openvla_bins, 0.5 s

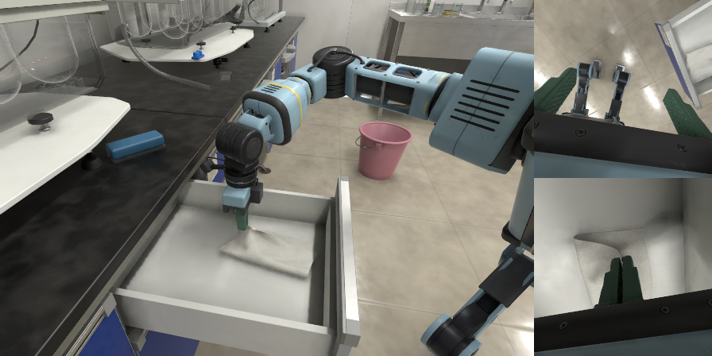R -56 106 691, -2 83 55, 22 -54 81, 2. L 250 -14 185, -2 83 55, -57 -47 68, 110. Camera 1111, 2 -83 -55

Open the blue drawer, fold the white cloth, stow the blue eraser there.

121 128 151 128 128 128 0 128 128 128 128 128 128 255
